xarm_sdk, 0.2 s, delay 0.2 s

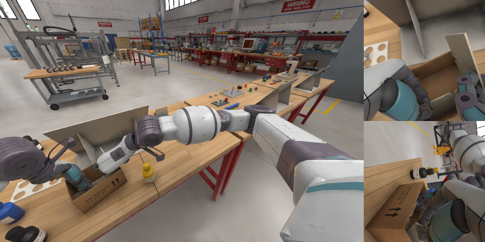R 630 14 981, 65 20 -74, -24 97 6, 0, tips 21 49 153, 31 66 154, 5 68 154. L 618 120 926, -39 -28 -88, -87 -21 45, 0, tips 22 -50 153, 29 -68 154, 6 -68 154. Base. Head -34 34. Camera 209 -50 1410, 68 -46 -57, -56 -83 0
right.set_servo_cartesian([629.8, 13.7, 981.2, 175.7, 42.4, -169.3])
right.set_gripper_position(0)
right.move_thumb(21.2, 48.8, 152.7)
right.move_index(30.9, 66.2, 154.4)
right.move_middle(5.4, 68.4, 154.3)
left.set_servo_cartesian([617.6, 120.1, 926.1, 152.6, -9.1, -71.6])
left.set_gripper_position(0)
left.move_thumb(21.7, -49.8, 152.7)
left.move_index(29.2, -67.6, 154.3)
left.move_middle(5.5, -68.2, 154.1)
base.move(0.0, 0.0, 0.0)
head.move(-34.3, 34.5)

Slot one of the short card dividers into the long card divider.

right.set_servo_cartesian([630.0, 11.0, 998.6, 175.8, 42.3, -169.1])
right.move_thumb(22.7, 61.7, 148.6)
right.move_index(29.3, 55.4, 149.9)
right.move_middle(6.0, 64.5, 152.7)
left.set_servo_cartesian([617.6, 120.1, 926.2, 152.6, -9.1, -71.6])
left.set_gripper_position(1)
left.move_thumb(23.7, -67.5, 146.4)
left.move_index(29.6, -57.2, 150.2)
left.move_middle(6.0, -62.8, 151.5)
base.move(0.1, 0.0, 0.0)
